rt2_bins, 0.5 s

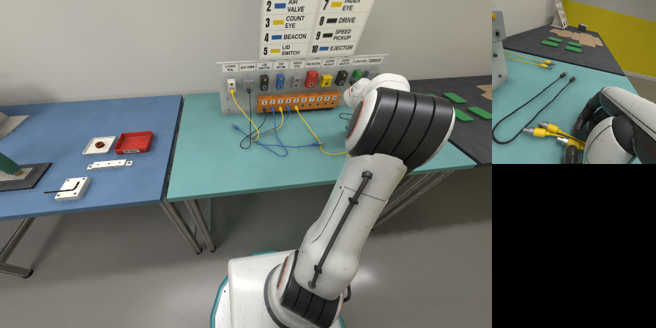R 609 -462 859, 36 -8 -93, -21 -98 0, 12, tips 24 43 155, 25 91 156, 9 62 105, -14 57 94, -30 55 84. Base. Head -8 49. Camera 19 144 1386, 65 -9 -75, -14 -99 0

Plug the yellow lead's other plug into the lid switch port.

0 129 137 125 128 128 131 232 128 128 128 128 128 128 128 128 128 128 128 128 128 128 128 128 128 128 128 128
